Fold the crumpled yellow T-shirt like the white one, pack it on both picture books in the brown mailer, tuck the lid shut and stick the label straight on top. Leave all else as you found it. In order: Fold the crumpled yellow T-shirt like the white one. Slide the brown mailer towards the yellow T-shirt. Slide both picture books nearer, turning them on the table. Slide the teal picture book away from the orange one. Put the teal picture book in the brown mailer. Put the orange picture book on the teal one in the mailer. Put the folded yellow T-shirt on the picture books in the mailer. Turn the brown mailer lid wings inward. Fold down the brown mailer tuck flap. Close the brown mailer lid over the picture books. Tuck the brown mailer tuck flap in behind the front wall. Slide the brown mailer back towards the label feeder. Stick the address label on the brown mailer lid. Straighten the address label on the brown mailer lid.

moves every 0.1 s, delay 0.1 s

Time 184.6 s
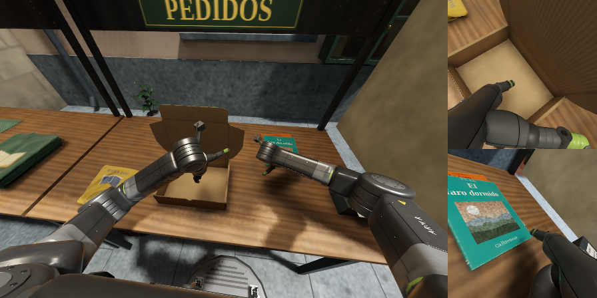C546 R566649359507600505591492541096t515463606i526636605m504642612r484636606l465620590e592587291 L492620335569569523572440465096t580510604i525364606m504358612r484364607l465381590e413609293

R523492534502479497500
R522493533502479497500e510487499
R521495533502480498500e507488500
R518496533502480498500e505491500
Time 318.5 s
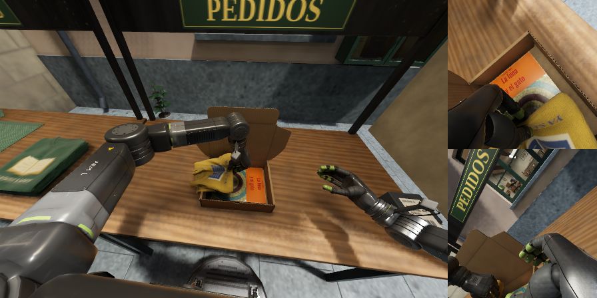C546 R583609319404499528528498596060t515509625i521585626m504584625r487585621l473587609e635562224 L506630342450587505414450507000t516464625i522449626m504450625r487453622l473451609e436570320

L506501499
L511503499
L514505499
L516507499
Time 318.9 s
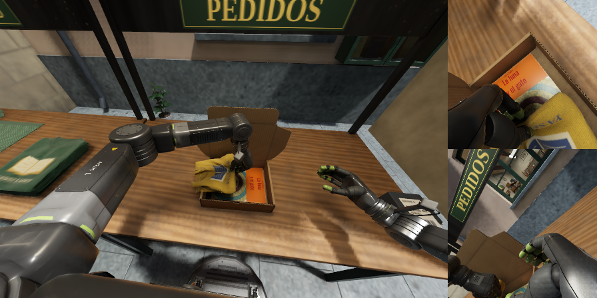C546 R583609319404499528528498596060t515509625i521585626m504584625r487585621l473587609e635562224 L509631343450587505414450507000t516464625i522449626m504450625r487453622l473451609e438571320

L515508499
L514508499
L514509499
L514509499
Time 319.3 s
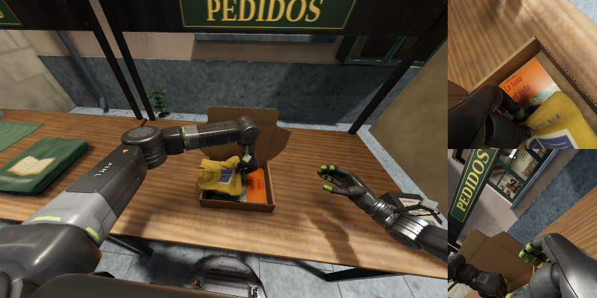C546 R583609319404499528528499596060t515509625i521585626m504584625r487585621l473587609e635562224 L515635342450587505414450507000t516464625i522449626m504450625r487453622l473451609e445573319

L514508499
L514508499
L515508499500500498500
L514509499500500497500
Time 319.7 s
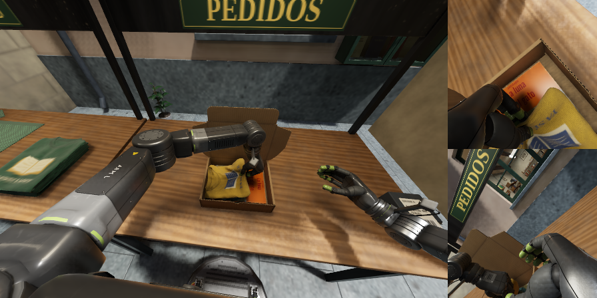C546 R583609319404499528528498596060t515509625i521585626m504584625r487585621l473587609e635562224 L520638342450587505414450507000t516464625i522449626m504450625r487453622l473451609e451574318

L514509499500500496500
L513510500500500496500
L513511499500500496500
L511511499500500496500
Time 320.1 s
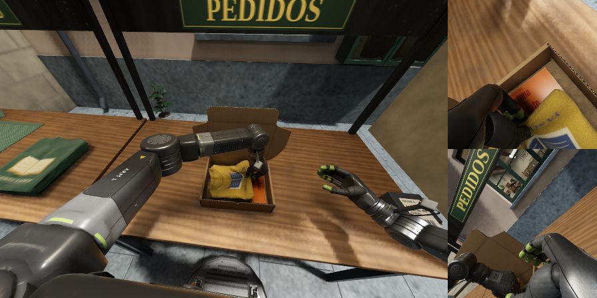C546 R583609319404499528528498596060t515509625i521585626m504584625r487585621l473587609e635562224 L526643342454589504411454507000t516464625i522449626m504450625r487453622l473451609e455577317

L509511498500501496500
L507511499500501495500
L505511499500500495500e501505498
L503509499500500496500
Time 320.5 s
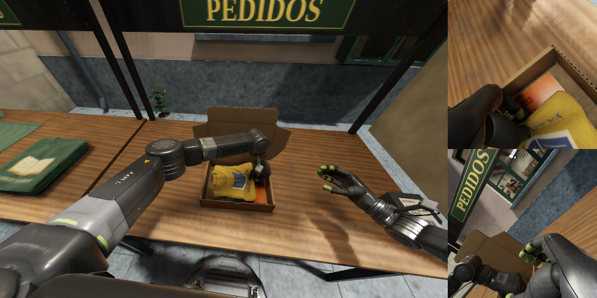C546 R583609319404499528528498596060t515509625i521585626m504584625r487585621l473587609e635562224 L530647342459591505409459508000t516464625i522449626m504450625r487453622l473451609e457580316

L501507499500500497500
hold
hold
hold
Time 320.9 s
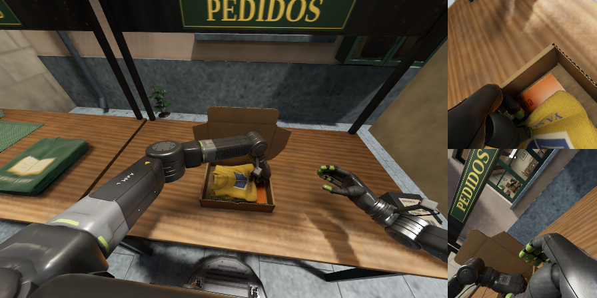C546 R583609319404499528528498596060t515509625i521585626m504584625r487585621l473587609e635562224 L531650342462593504408462508000t516464625i522449626m504450625r487453622l473451609e457582315

L499498499500500499500t501476491i498513495
Lt500485494i498505498m500498499r500493501l498494501
L499497499500500498500t499503498i499489501m500489500r499484501l497484502
L499497499500500498500t499516499i500481500m500478500r500476500l499474500
L499496499500500498500t500518499i500476499r500483499l501480499
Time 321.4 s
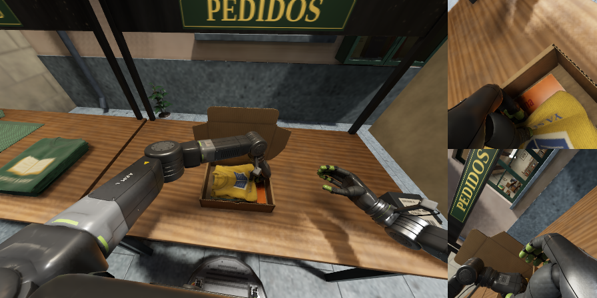C546 R583609319404499528528498596060t515509625i521585626m504584625r487585621l473587609e635562224 L531649342464593504407464508004t515465624i521446627m504444625r487443623l470441611e456582315

L499496499500500498500m500487500r501492499
L500494499500500497500t500506500i499491498m500494500r501494499l501495499
L501491499499500496500
L502486498499500495500m500497500
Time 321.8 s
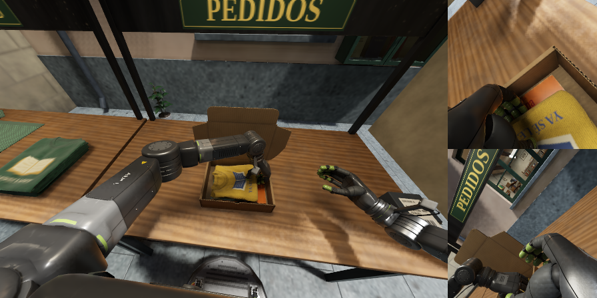C546 R583609319404499528528498596060t515509625i521585626m504584625r487585621l473587609e635562224 L531648342467594504406466508039t515481624i521425625m504428625r488428621l472425609e454582316

L502481498499500494500
L501478498500500493500m500496500
L497479498500500494500m500499500
L495479498500500495500
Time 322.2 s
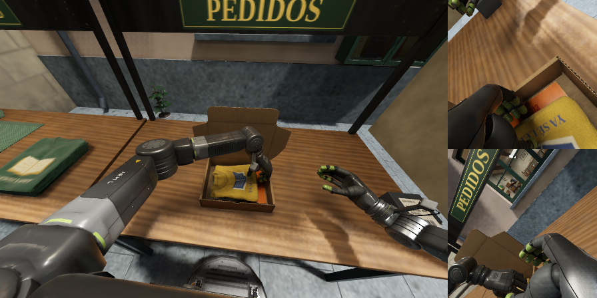C546 R583609319404499528528498596060t515509625i521585626m504584625r487585621l473587609e635562224 L532642342474596503404474508041t515481624i521426625m504425625r488426621l472424609e451581316

L494479497499500496500m500501500
L494480498499500496500
L494480499
L493480499500500498500
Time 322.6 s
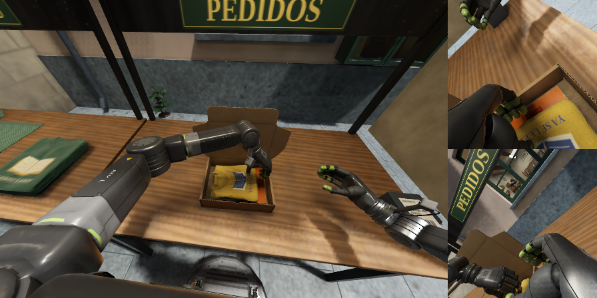C546 R583609319404499528528498596060t515509625i521585626m504584625r487585621l473587609e635562224 L531635341479598503403479508040t515481624i521426625m504425625r488426621l472424609e445579317

L493480498500500498500
L491483498
L491485498500500499500e490492502
L492488499500500499500e492492502
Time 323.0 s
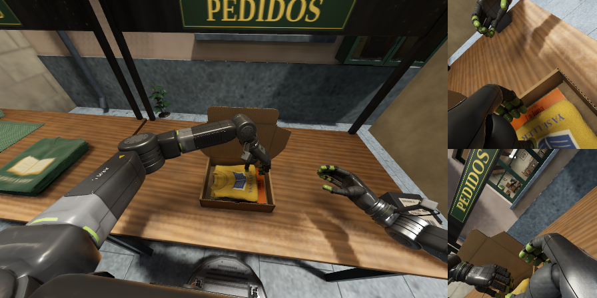C546 R583609319404499528528498596060t515509625i521585626m504584625r487585621l473587609e635562224 L528628340481598503402481509040t515481624i521426625m504425625r488426621l472424609e441577318

L495490500
hold
hold
hold
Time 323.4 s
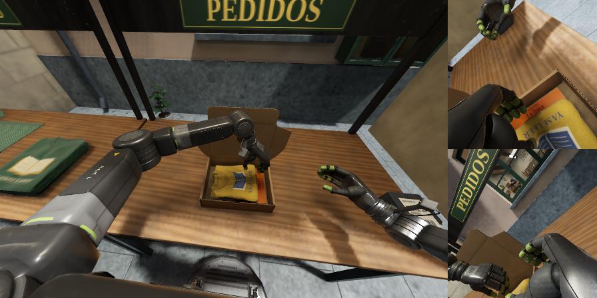C546 R583609319404499528528498596060t515509625i521585626m504584625r487585621l473587609e635562224 L527625341482598503402482509040t515481624i521426625m504425625r488426621l472424609e439575319

hold
Lt500506501i500491500m500497500r500499500
Lt498524500i500472497m500482499r499489501l500496500
Lt499539494i500460491m500462493r499474498l500488498
Lt500543486i500456484m500454487r500455489l496464487
Lt499533484i500471486m500462484r500457484l496461481
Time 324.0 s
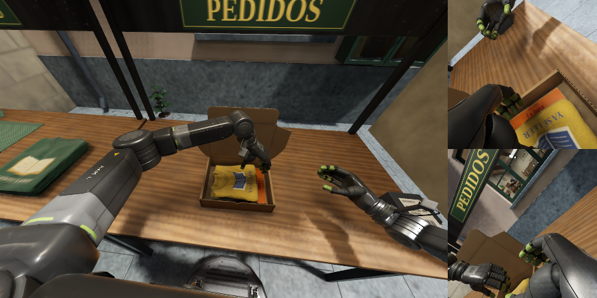C546 R583609319404499528528498596060t515509625i521585626m504584625r487585621l473587609e635562224 L527625341482598503402482509082t514502625i521401623m504408624r487415622l472419609e439575319

Lt500519486i500484489r501471487l497466477
Lt501508493i500494495m500491494l500483484
Lt501503496r500494496l501493492
Rt500496500i500504500m500504500r500504500l500502501 L498498499499499499500
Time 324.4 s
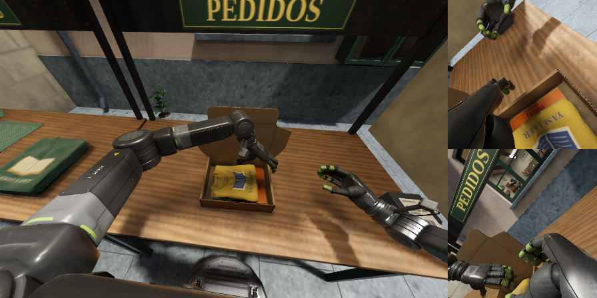C546 R583609319404499528528498596060t515509625i521585626m504584625r487585621l473587609e635562224 L527625341482598503402482509096t514535608i521371607m504371609r488372607l468377586e439575319

Rt500490500i500509500m500510500r500509500l500506499 L494496498498497497500
R498498500t500485500i500514500m500515500r500514500l500509497 L489492497497495495500
R497498501t500483498i500516499m500517500r500516500l500512495 L483487496495492492500
R496498501t500483495i500517496m500518497r500515498l499517491 L479483495493489490500
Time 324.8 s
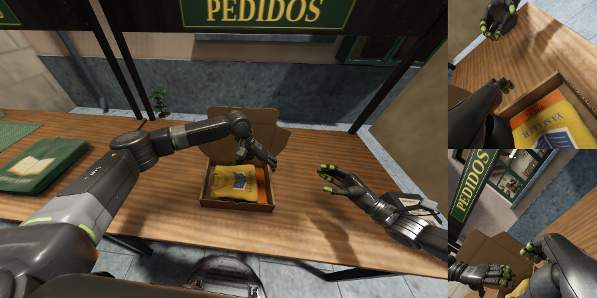C546 R583609319404499528528499596078t515500625i521594626m504593626r487594622l473592608e635562224 L526624340485599500401485506096t515536606i521370607m504370608r487369604l469375584e436576318

R497498501t500482493i500516493m500515495r500515496l499518489 L476483495491488488500
R497498501t502482491i500516490m500514492r500514493l499517487 L476483495491487488500
R498499502500501500500t500482489i500518487m500517488r500520487l498516486 L476484495491487488500
R497499502t499485488i500512490m500517487 L477484495492487488500
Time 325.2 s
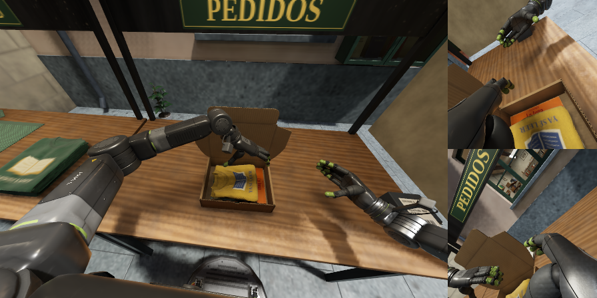C546 R582609320404499528528498596096t516478619i521614620m504613621r487613618l472613596e635563225 L518618338500599489400499491096t515536606i521370607m504370608r487369604l469375584e422578315

R497499502t498491492i500510491 L476485496491487487500
R497499502t500496495r500506495l499504495 L476487496491488488500
R497499502t500499498l499504495 L476488497491488488500
R497498502 L476489497492488488500
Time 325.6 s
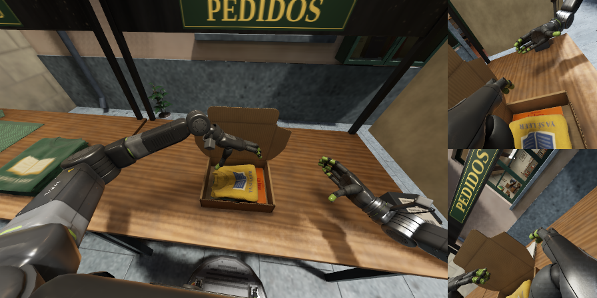C546 R582609321404499529529499596096t515464608i521628608m504630608r487629607l470622587e635563225 L511612336519596480404513474096t515536606i521370607m504370608r487369604l469375584e408582309

R497498503 L475490498491487488500
R497498503500501500500 L475492498491487488500e468504476
R496498503 L474493499491487488500e469503475
R496498503 L474494500491487487500e470503473
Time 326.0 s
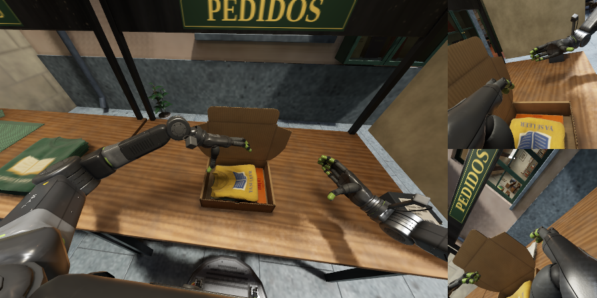C546 R581608322404499529529499596096t515464607i521629607m504630608r487631605l470625584e635564226 L503609335537589474413524457096t515536606i521370607m504370608r487369604l469375584e397584300

R496498503 L472494500491487487500
R497498504500501500500 L471495500492487488500
R497498504 L471495500492488488500
R497498504 L471495500492488488500
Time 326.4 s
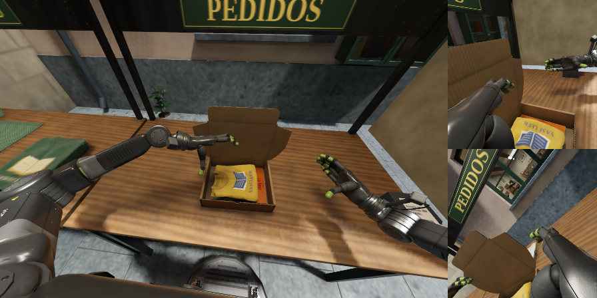C546 R580608324405499530530499595096t515464607i521629607m504630608r487631605l470625584e635565226 L494606335555579473426531440096t515536606i521370607m504370608r487369604l469375584e386585290

R497498504 L472495500491488488500
R497499505500501500500 L472495501491487488500
R497499505 L472497501491487487500
R496499505 L473499500491487487500
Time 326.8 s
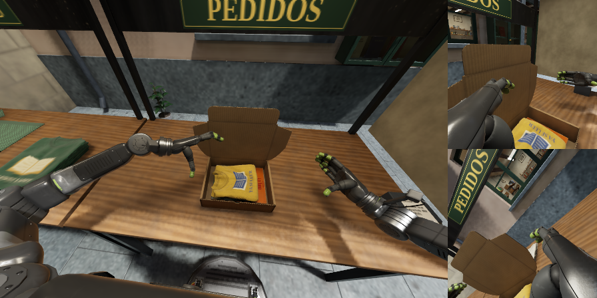C546 R580608325405499530531499595096t515464607i521629607m504630608r487631605l470625584e635566227 L484604336571566476443534425096t515536606i521370607m504370608r487369604l469375584e377585278

R496498505 L476500500491488488500
R496498505500501500500 L479499500491488488500
R497498506 L483500500492488488500
R496499506 L485501501492487487500
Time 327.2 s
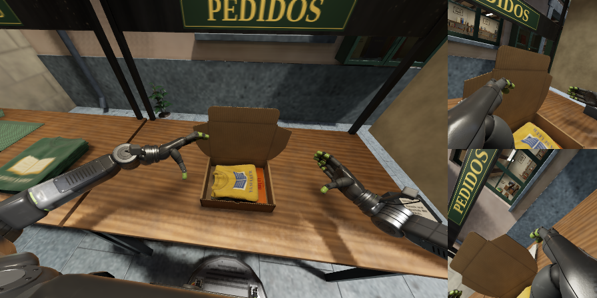C546 R578607327405499531531499595096t515464607i521629607m504630608r487631605l470625584e635567228 L475603336584551482462533414096t515536606i521370607m504370608r487369604l469375584e372585268

R496498507500501499500 L486502501491487487500
R496498507 L487502502491487487500
R496497508500502500500 L488502502491487488500e504519476
R495498508 L489502503492488488500e507522476
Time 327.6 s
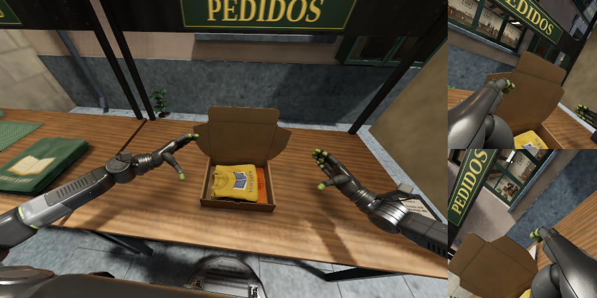C546 R577607330405500532532498595096t515464607i521629607m504630608r487631605l470625584e635568229 L470602337594535493483527405096t515536606i521370607m504370608r487369604l469375584e371589258

R494498509500502500500 L490502504492488488500e508522477
R494498510 L490502505492487488500e508520479
R493498511500501500500 L492502504491487488500
R493498511500501500500 L493501504491487488500
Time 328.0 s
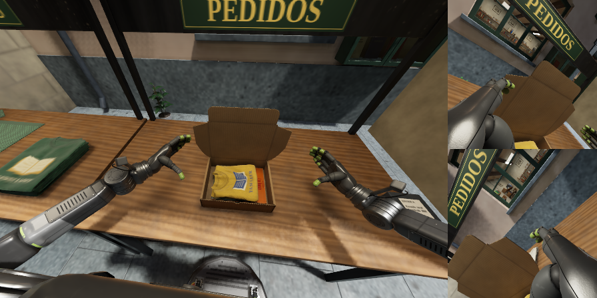C546 R575607333406499534534498594096t515464607i521629607m504630608r487631605l470625584e634570231 L466603339598520506502518402096t515536606i521370607m504370608r487369604l469375584e374597250

R492497513500502500500 L495501505491487487500
R490497515500502500500 L496501508492488488500
R486496518500502500500 L500501514494491491500
R482496521500503500500 L504500522496494494500
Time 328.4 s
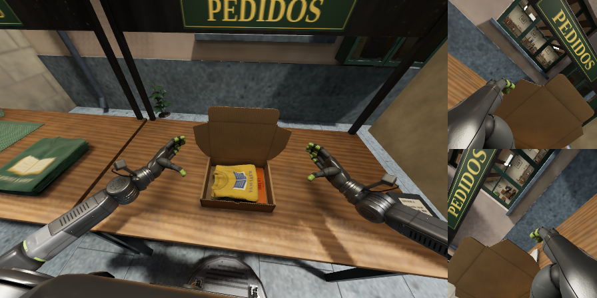C546 R572606338407499536536498593096t515464607i521629607m504630608r487631605l470625584e633573234 L464603341598505521521505402096t515536606i521370607m504370608r487369604l469375584e376602245

R478495525500504500500 L508499532
R477497525 L510499537
R480497522500503500500 L509499534
R485497517 L506499526
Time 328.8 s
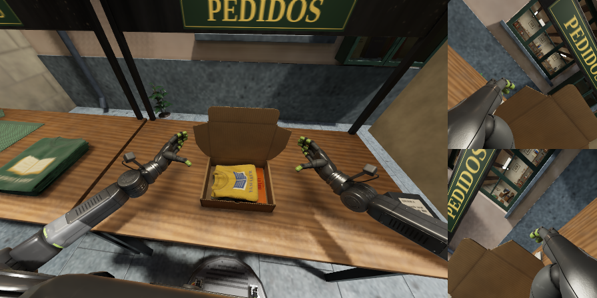C546 R565604346408499539539498592096t515464607i521629607m504630608r487631605l469625584e631581240 L467603352597501526526500403096t515536606i521370607m504370608r487369604l469375584e379604254

R491498509 L503499514
hold
hold
L499499499
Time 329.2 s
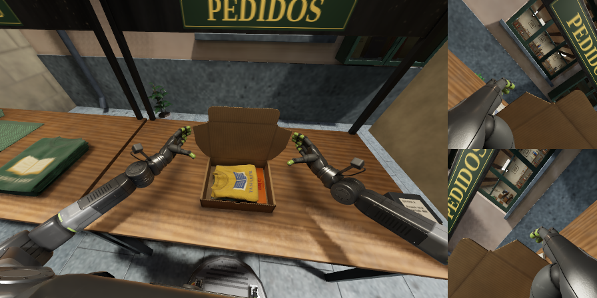C546 R561604351409499541541498591096t515464607i521629607m504630608r487631605l469625584e628586242 L468603358597501526526500403096t515536606i521370607m504370608r487369604l469375584e381603261

hold
hold
R498499502500502500500e498505500 L502500502500498500500
R496498505500504500500e494513499 L504500503500496500500
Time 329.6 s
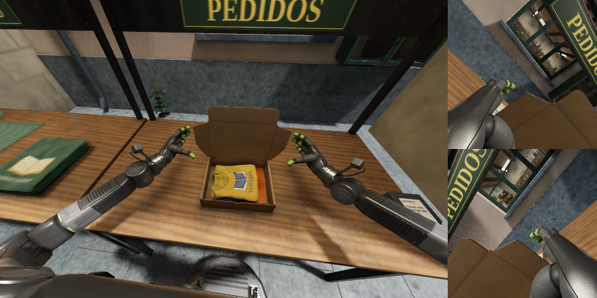C546 R561604351409499541541498591096t515464607i521629607m504630608r487631605l469625584e628586242 L468603359597501526526500403096t515536606i521370607m504370608r487369604l469375584e381603261

R493498507500507500500e491520499 L507500505500493500500
R492498508500509500500e489521500 L509500506500491500500
R490498507500509500500e492513506 L511501506500490500500e507504511
R490498507500510500500e496501512 L512500505500490500500e509505511
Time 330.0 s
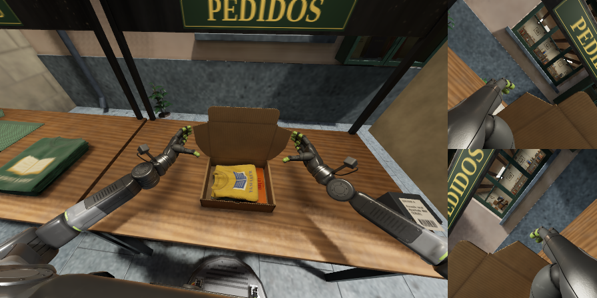C546 R558603354413499549549498587096t515464607i521629607m504630608r487631605l469625584e625592242 L471603361594501535535500406096t515536606i521370607m504370608r487369604l469375584e382604263

R489499506500510500500e498497516 L512500504500490500500e510507510
R489501505500511500500e497499516 L512500503500490500500e513510509
R488500503500511500500e494503514 L512499501500490500500e515512507
R488499502500511499500 L512499500500490500500e516513506
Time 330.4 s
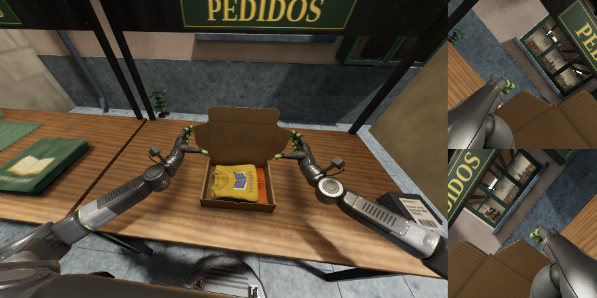C546 R555603356420499561561498580096t515464607i521629607m504630608r487631605l469625584e624592247 L475603363588501547547500412096t515536606i521370607m504370608r487369604l469375584e386607267

R486499501500509500500 L513499498500490500500e518514505
R485500500500508500500 L514500497500491500500
R486499499500507500500 L513499497500493500500
R489499497500505500500 L510499497500495500500
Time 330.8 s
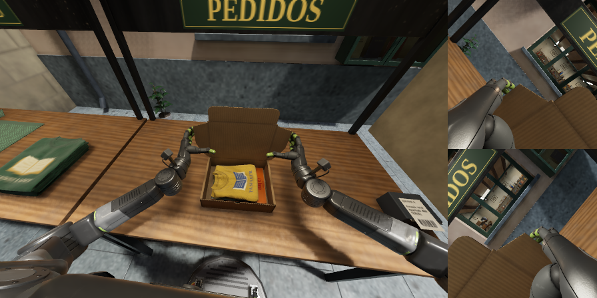C546 R550603357428499570570498572096t515464607i521629607m504630608r487631605l469625584e621596251 L480603363582501558558500418096t515536606i521370607m504370608r487369604l469375584e393612269

R493499494500503500500 L505498494
R495499490 L503499489
R496498487i500500501 L501500485
R496499485500500500500 L500500484
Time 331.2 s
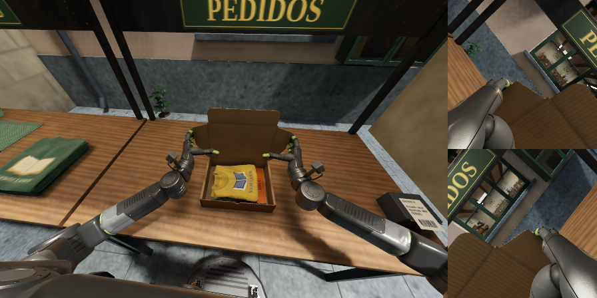C546 R548603355431499572572498569096t515464607i521631606m504630608r487631605l469625584e619598252 L482603360580501560560500420096t515536606i521369606m504370608r487369604l469375584e396615268

R496499486i500498502 L501500485i500502502
R495499487 L502499487i500503502
R494498489i501496503r501498500 L504499488i501503503
R494498491r501498501 L504498489i501504503
